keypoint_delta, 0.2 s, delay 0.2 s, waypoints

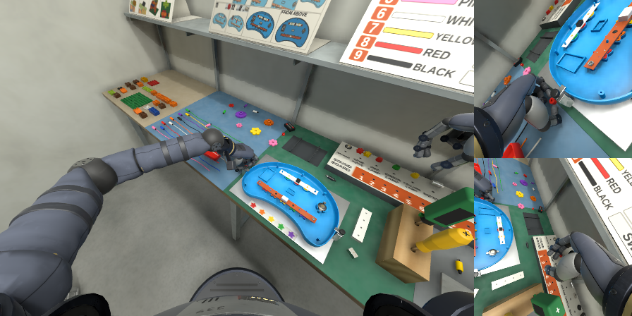R 419 265 231, 0 100 0, -10 0 100, 19, tips 15 29 124, 24 64 125, 6 63 125, -10 40 66, -21 39 60. L 35 535 414, 6 100 3, -91 6 -42, 10, tips 18 -29 106, 18 -65 107, 6 -43 74, -10 -40 66, -21 -39 59. Base. Head 0 49. Camera 531, 0 75 66, 100 0 0

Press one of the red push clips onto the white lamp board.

R500500500499500504500500496t500500500m500499500l500500499 L500500500507499504493500497t499495500i500506500m500500500r500500500l500500500 B500500500 E500499
